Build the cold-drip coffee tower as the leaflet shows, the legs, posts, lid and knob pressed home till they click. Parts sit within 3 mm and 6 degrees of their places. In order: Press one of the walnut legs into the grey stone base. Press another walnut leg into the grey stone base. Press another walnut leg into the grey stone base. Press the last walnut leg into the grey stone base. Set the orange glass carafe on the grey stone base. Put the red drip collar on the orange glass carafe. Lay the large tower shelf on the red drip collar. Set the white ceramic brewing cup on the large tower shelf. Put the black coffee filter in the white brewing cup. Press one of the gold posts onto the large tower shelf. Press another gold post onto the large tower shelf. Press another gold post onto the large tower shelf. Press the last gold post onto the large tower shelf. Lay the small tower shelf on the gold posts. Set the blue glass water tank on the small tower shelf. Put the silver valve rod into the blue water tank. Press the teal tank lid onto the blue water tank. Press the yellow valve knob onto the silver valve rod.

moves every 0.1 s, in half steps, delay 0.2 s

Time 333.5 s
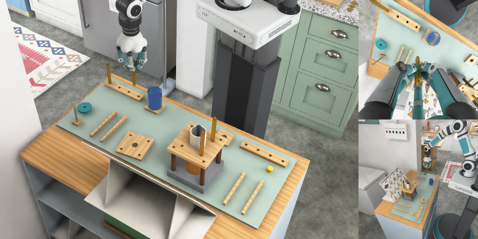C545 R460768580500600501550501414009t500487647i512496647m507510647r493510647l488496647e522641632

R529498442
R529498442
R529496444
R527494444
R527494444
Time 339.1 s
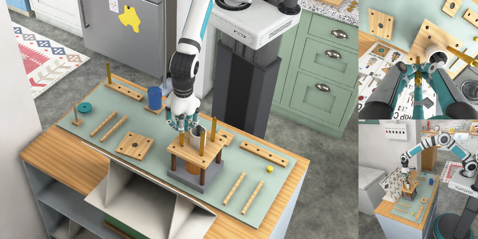C545 R503771509500600500550500414009t500487647i511497647m507510647r493510647l488496646e533661595

R500508504
R502508504
R502510504
hold
hold
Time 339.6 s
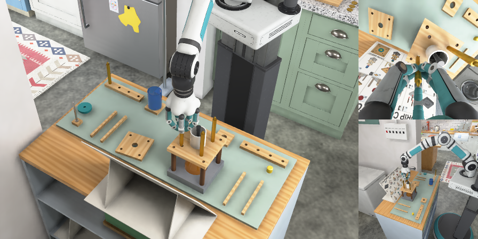C545 R503771509500600500550500414009t500488646i511497647m507510647r493510647l488496646e533661595

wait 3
R498508506
R498506506i488503493m493490493
R500504504
R500502504
R500500506
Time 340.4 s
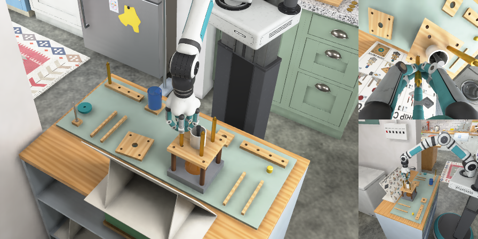C545 R503771508500600500551500414009t500488646i511497647m507510647r493510647l488496646e533662595

R500498506
R500496504
R502494504
hold
R502496504
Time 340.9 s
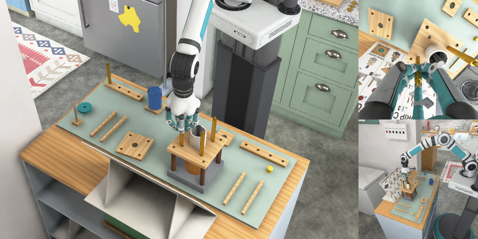C545 R503771509500600500550500414009t500488646i511497647m507510647r493510647l488496646e533661595

hold
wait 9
R502500504
hold
R500502502
hold
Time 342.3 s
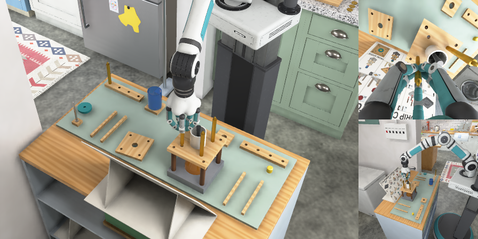C545 R504771509500600500550500414009t500487646i511497647m507510647r493510647l488496646e533661595

R500502502
hold
hold
R500498504
hold
hold
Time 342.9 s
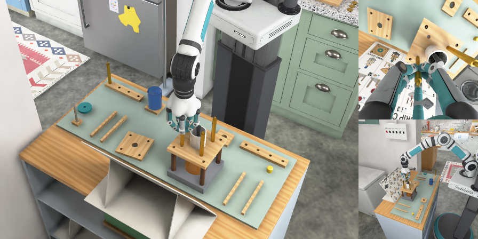C545 R504772508500600500550500414009t500487646i511497647m507510647r493510647l488496646e533662594

R500498504
R500500504
R500502504
R500502504
R500502502
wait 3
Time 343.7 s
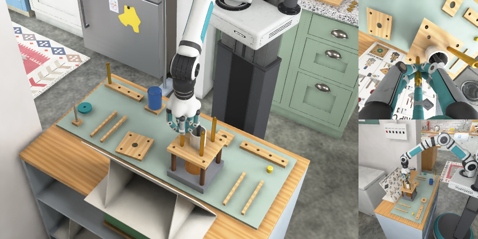C545 R504773508500600500550500414009t500487646i511497647m507510647r493510647l488496646e533662594

hold
R500498504
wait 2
R500498504t499510494i486505491m491488491r508487491l515505490
R500500504t499514491i481506487m488484486r512483487l520507486
R500502504t499514491m487483486r512482486l521507485
R500502504t499514491i480506487
R498502504t499514492
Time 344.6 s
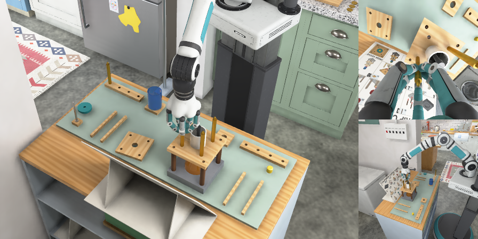C545 R504773508500600500550500414009t500488646i511497647m507510646r493510647l488496646e533662594

R498504504
R500506504
R502508504
R502508504
R500508504
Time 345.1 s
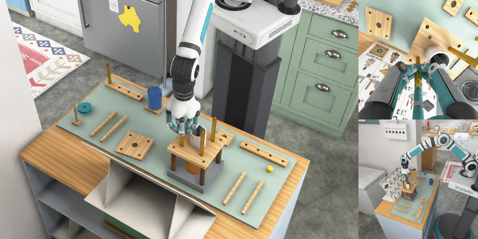C545 R504774509500600500550500414008t500488646i511497646m507510646r493510646l488496646e533663594

hold
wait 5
R502504504
R502502504
R502498504
R502496506
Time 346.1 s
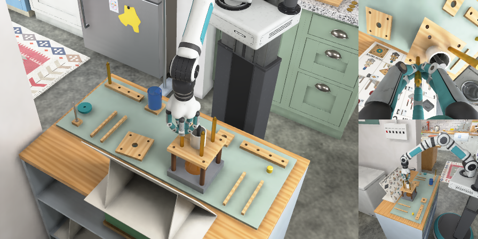C545 R504774508500600500550500414008t500488646i511497646m507510646r493510646l488496646e533663594

hold
R500496504
hold
hold
Rt499514491m488483486l520508486
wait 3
R502498504
hold
hold
Rt499507496i490503494m494491494r507491494l511504494
Rt500500501i499500500m500499500r500499500l501500500
Rt500499500i501500500m500501500r500501500l499500500
R500500504m500501500
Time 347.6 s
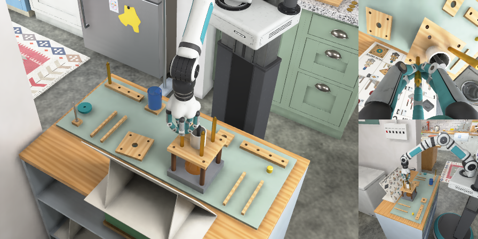C545 R504774509500600500550500414009t500487646i511497647m507510646r492510647l488496646e533662594

Rt500500499i501500499m500500499r500500499l500500499
Rt500499499m501501499r500500499l500500499
Rt500495499i505498499m503504499r497504499l496499499
Rt500494500i506498500m505505500r497505500l495498500
Rm503504501r497504500l495498500
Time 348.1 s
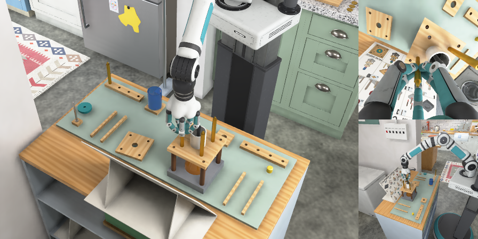C545 R504774509500600500551500414013t500485646i513496646m508512646r491512647l485496646e533662594

Rt500499501l498499501
hold
hold
Rr500499500
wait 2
R500476504
R498452504
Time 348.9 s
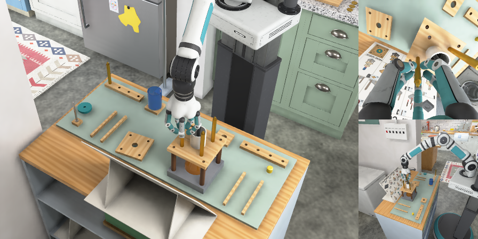C545 R504774509500600500550500414023t500481647i519494646m511516647r488516646l481494647e533662594

R496428506
R491420515500502500500
R476438539500510500500
R462468564500518500500
R454484577500520500500
